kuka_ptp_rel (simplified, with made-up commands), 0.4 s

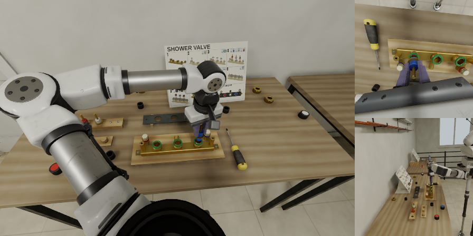R joints -48 108 82 129 70 85 81, 580 -123 125, 0 0 -100, -30 95 0, 21. Torso joints 591. Base. Head -6 47. Camera 249 -8 562, 68 -7 -73, -10 -100 0

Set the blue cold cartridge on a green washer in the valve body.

PTP_REL {A1 0.09, A2 -0.24, A3 0.59, A4 0.22, A5 0.57, A6 -0.36, A7 -0.17}
GRIP(11.1)
